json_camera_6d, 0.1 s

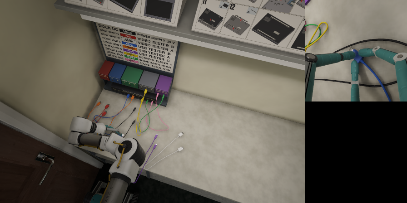R -213 215 1110, 57 33 76, -82 34 46, 11, tips 0 -9 198, 13 5 199, -13 4 199. Base. Camera 1097, 1 -47 -88
{"arm": {"position": [-0.213, 0.215, 1.110], "rotation": [0.103, 0.880, -0.464, -0.819, 0.340, 0.463], "gripper": 0.011, "thumb": [0.000, -0.009, 0.198], "index": [0.013, 0.005, 0.199], "middle": [-0.013, 0.004, 0.199]}, "base": [0.000, 0.000, 0.000]}

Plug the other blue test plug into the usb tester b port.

{"arm": {"position": [-0.214, 0.213, 1.107], "rotation": [0.103, 0.880, -0.463, -0.819, 0.340, 0.463], "gripper": 0.000, "thumb": [0.000, -0.008, 0.198], "index": [0.006, 0.003, 0.197], "middle": [-0.006, 0.003, 0.197]}, "base": [0.000, 0.000, 0.000]}
